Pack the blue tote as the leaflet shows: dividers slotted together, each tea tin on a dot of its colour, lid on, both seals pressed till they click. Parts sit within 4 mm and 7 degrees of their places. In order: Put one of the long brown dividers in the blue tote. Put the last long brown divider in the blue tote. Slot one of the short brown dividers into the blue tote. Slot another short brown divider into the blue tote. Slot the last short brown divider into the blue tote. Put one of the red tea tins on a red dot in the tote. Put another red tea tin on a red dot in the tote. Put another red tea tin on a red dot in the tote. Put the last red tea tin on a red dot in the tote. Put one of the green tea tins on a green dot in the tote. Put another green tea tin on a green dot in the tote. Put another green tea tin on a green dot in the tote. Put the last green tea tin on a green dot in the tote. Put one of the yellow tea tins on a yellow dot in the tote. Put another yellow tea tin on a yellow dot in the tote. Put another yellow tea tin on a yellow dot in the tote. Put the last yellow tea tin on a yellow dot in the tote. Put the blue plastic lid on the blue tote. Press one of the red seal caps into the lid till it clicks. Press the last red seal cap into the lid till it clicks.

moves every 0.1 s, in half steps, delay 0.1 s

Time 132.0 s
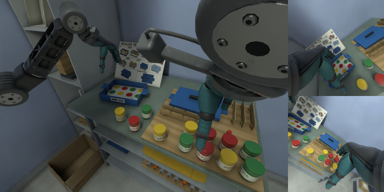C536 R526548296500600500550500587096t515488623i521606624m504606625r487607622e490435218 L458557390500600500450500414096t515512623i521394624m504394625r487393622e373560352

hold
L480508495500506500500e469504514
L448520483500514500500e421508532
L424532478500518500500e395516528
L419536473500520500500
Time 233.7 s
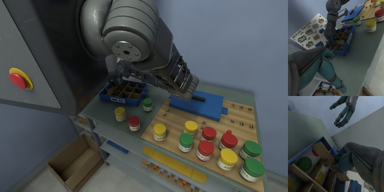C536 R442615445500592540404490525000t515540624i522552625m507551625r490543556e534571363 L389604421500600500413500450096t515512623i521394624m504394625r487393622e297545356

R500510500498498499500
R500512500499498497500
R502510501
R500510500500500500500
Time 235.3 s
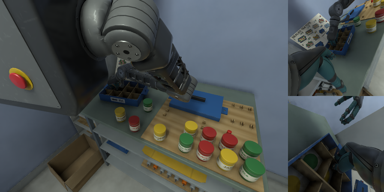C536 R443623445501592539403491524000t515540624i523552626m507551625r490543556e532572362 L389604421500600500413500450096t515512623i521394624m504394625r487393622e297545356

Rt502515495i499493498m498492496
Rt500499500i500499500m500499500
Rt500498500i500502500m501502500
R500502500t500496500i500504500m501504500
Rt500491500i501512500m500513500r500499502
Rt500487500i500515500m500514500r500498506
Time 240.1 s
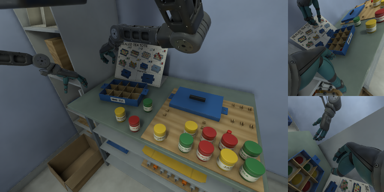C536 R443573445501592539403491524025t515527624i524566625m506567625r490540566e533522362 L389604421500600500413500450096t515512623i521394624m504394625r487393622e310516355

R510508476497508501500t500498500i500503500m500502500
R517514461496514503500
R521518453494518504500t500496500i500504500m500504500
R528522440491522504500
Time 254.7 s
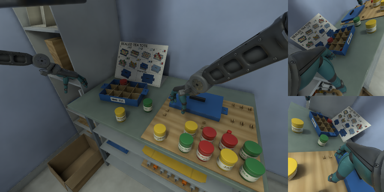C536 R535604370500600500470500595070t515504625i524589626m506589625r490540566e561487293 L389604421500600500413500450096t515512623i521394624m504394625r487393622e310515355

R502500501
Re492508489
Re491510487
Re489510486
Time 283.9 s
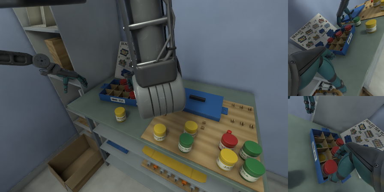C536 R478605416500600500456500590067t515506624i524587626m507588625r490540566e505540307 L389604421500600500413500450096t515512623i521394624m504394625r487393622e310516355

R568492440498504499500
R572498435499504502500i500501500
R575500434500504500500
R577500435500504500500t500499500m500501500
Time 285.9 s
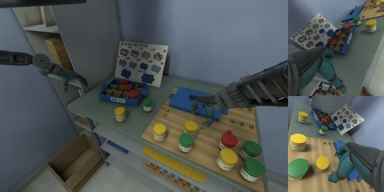C536 R558603347500600500470500595071t515504624i524590626m507590625r490540566e533499266 L389604421500600500413500450096t515512623i521394624m504394625r487393622e310516355

R573500438498504499500e462534497
R566502443500504500500
R554506453500504500500
R543510463498504499500
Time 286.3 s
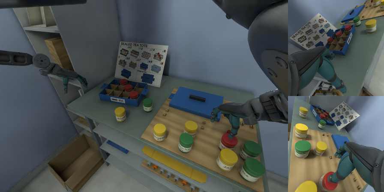C536 R572604336500600500473500596071t515504625i524590626m507590625r490540566e527503266 L389604421500600500413500450096t515512623i521394624m504394625r487393622e310516355

R526520479
R511524492
R501516498
hold
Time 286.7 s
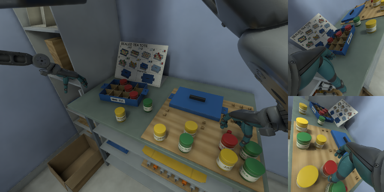C536 R578608331500600500474500597071t515504625i524590626m507590625r490540566e528507268 L389604421500600500413500450096t515512623i521394624m504394625r487393622e310516355

R500502500
hold
Rt500501500i500501500m500499500
R500508500t499500500i500500499m499500500
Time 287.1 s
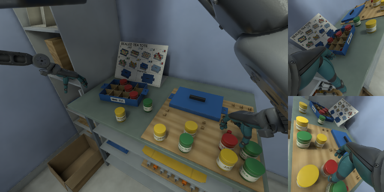C536 R578608331501600500474500597071t515504625i524590626m507590625r490540566e528507269 L389604421500600500413500450096t515512623i521394624m504394625r487393622e310516355

R500518500t499500500i500502500
R500524500t500505500i500499500m500497500r500500499
R500522500t501500500m501500500r500500501
R500518500t501504500i500496500m500498500r500500499
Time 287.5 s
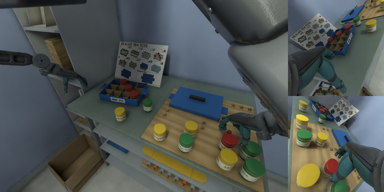C536 R578612331500600500474500597069t515506625i524590626m506589625r490540566e528510271 L389604421500600500413500450096t515512623i521394624m504394625r487393622e310516355

R500516500t500499500i500498500r500500501
Rt500505500m500497500r500500499
Rt500499500m501500500r500500501
Rm500501500
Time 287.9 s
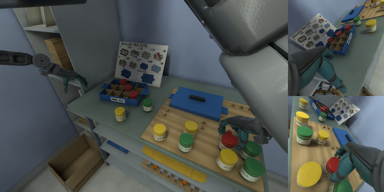C536 R578614331500600500474500597064t515508625i524588626m506587625r490540566e528511272 L389604421500600500413500450096t515512623i521394624m504394625r487393622e310516355

Rt500504500i500496500m500495500
Rt500504500m500495500
Ri500496500m500495500
Rt500504500i500496500m500495500
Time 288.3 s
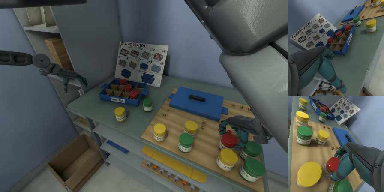C536 R578614331501600500474500597058t515511625i524584626m507583625r490540567e528511272 L389604421500600500413500450096t515512623i521394624m504394625r487393622e310516355

Ri500496500m500495500
Rt500504500i500495500m500495500
Rt500504500i500495500m500495500
Rt500499500i500495500m499500500
Rt499500500i500499500m500499500
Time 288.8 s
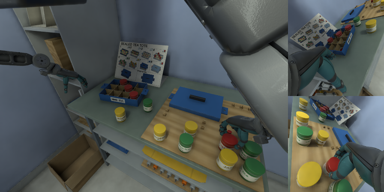C536 R578614331501600500474500597050t515513625i524578626m506578626r490540567e528511272 L389604421500600500413500450096t515512623i521394624m504394625r487393622e310516355

Rt500507499i500498499m500497499r500500499
Rt501514498i500496499m500494498r500500497
Rt501516498i499494499m500493498
Rr500500497
R500492500t501515498i499492499m500492498r500500497
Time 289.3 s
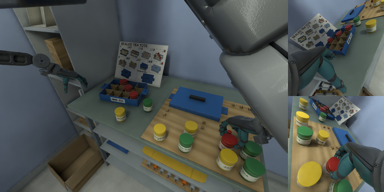C536 R578614331501600500474501597048t515515624i524578625m506577625r490540564e528511272 L389604421500600500413500450096t515512623i521394624m504394625r487393622e310516355

R500480500r500500497
R500462500r500500497
R502446501
R501432503m500492499r500501497
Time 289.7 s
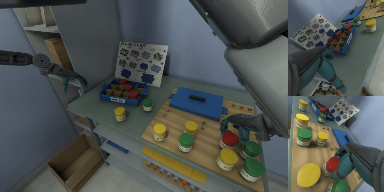C536 R578609331501600500474501597048t515515624i524578625m506577625r490540560e528506268 L389604421500600500413500450096t515512623i521394624m504394625r487393622e310516355

R498422504e474482471
R480432513e449512481
R452462530501498503500r500501498e432536493
R433486545e439538501
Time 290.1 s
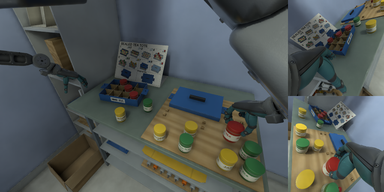C536 R575594333501600500474501597048t515515624i524578625m506577625r490541558e518507264 L389604421500600500413500450096t515512623i521394624m504394625r487393622e310515355

R428496551500496500500
R428498551r500501499
R428500551500496500500
R425500552
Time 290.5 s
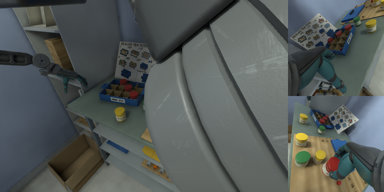C536 R560593343501600499472501596048t515515624i524578625m506577625r490542556e512510263 L389604421500600500413500450096t515512623i521394624m504394625r487393622e310516355

R425500552502498501500
R426500550502498501500
R426500550500496500500
R426498550500496500500
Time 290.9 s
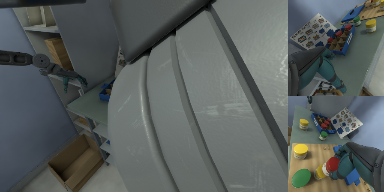C536 R544594354500600500470500595048t515515624i524578625m506577625r490543556e508512264 L389604421500600500413500450096t515512623i521394624m504394625r487393622e310516355

R427498553e478524513
R427500553502498501500
R426500550502496501500
R426500550e473528522
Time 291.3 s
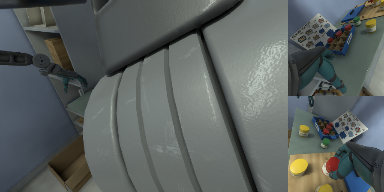C536 R528593366500600500468500595048t515515624i524578625m506577625r490543556e503517267 L389604421500600500413500450096t515512623i521394624m504394625r487393622e310516355

R426500550499496502500
R425500552
R425500552500496500500
R425500552e493522528
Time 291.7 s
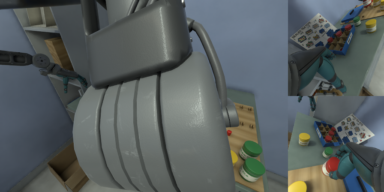C536 R512594376500600500466500594048t515515624i524578625m506577625r490543556e497524273 L389604421500600500413500450096t515512623i521394624m504394625r487393622e310516355

R426498550500498500500e505518527
R429498549500496500500
R424498549e496528536
R423498551502498501500e511526537
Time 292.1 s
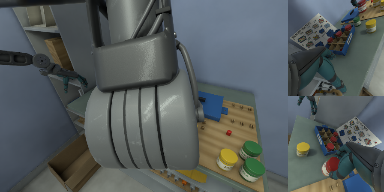C536 R496594387500600499463501593048t515515624i524578625m506577625r490543556e496529280 L389604421500600500413500450096t515512623i521394624m504394625r487393622e310516355

R429500549502498501500e506526541
R428500551500496500500e501526547
R423498551500496500500e509526554
R425498552e514526556
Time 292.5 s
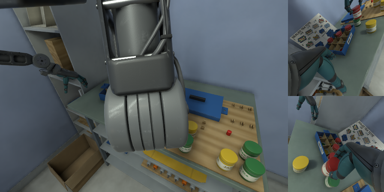C536 R480593398501600500461501592048t515515624i524578625m506577625r490543556e498535290 L389604421500600500413500450096t515512623i521394624m504394625r487393622e310515355

R428500551502498501500e507526562
R425500552502496501500e505526567
R424500554e505522572
R427498553499496502500e512520580
